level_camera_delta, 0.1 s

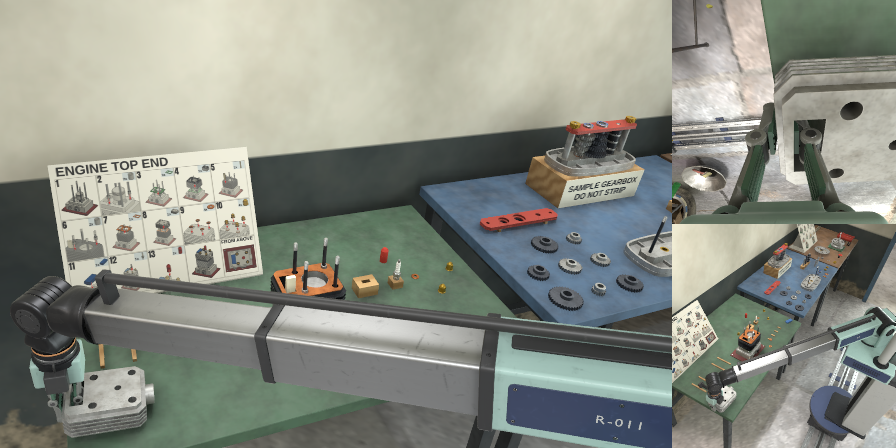R -391 825 655, -2 100 -1, 95 2 30, 12. Base. Camera 850, 4 54 84, 100 -8 0

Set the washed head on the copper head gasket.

R501479500501500499488 B500500500
